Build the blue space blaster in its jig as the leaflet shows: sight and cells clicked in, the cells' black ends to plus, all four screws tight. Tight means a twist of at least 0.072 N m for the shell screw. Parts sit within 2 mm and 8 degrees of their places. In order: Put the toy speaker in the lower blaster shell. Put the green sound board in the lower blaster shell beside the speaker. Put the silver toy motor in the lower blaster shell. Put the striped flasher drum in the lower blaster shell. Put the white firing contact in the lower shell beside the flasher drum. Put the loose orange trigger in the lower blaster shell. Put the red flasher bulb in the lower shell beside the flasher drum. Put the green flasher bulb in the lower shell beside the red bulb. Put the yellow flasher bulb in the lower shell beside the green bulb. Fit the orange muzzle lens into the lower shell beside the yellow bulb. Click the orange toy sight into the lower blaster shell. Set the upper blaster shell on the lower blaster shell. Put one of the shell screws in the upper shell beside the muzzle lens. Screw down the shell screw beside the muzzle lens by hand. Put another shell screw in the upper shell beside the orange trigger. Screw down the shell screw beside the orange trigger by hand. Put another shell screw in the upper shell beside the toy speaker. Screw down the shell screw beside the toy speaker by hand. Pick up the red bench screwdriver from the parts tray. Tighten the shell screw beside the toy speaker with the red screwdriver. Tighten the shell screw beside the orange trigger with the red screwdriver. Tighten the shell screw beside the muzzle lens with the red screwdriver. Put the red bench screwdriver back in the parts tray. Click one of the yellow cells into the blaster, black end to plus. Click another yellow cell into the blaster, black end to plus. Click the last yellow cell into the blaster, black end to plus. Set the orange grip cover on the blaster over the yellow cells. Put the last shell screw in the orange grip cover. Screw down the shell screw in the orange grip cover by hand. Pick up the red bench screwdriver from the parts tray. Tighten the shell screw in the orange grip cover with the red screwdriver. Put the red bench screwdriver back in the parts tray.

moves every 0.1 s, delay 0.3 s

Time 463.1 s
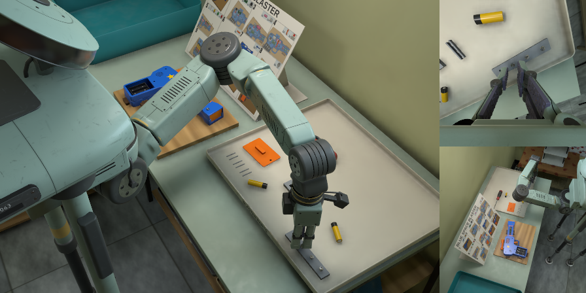C545 R541731418500600500500500400018e500668498

R500505501
hold
hold
R500500500500500500482
hold
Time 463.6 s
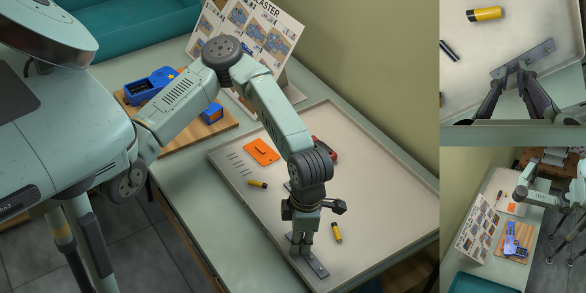C545 R541735418500600500500500400018e500670499

hold
hold
hold
hold
hold
hold
